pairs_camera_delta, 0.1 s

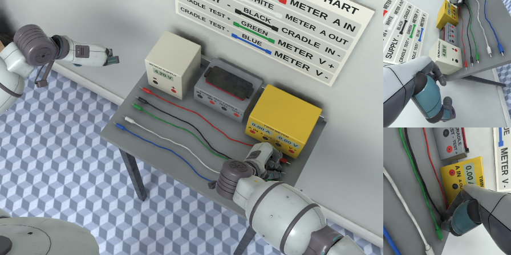R 257 130 1338, 63 44 65, 22 -90 39, 0, tips 21 47 153, 24 71 155, 9 55 85. L -288 -211 1358, -1 -9 100, -100 0 -1, 19, tips 24 -30 133, 26 -85 135, 9 -54 93. Base. Camera 1290, 0 -42 -91

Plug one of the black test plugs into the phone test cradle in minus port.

R: position x=+8 y=+4 z=+0 rotation rx=-0.5 ry=-1.0 rz=-2.1 thumb thumb_x=+0 thumb_y=+6 thumb_z=-1 index index_x=+1 index_y=-6 index_z=-1 middle middle_x=+0 middle_y=+0 middle_z=+0 | L: position x=+0 y=+0 z=+0 grip=+1 thumb thumb_x=+0 thumb_y=+0 thumb_z=+0 index index_x=+0 index_y=+0 index_z=+0 middle middle_x=+0 middle_y=+0 middle_z=+0 | base forward=+0 left=+0 turn_left=+0.0
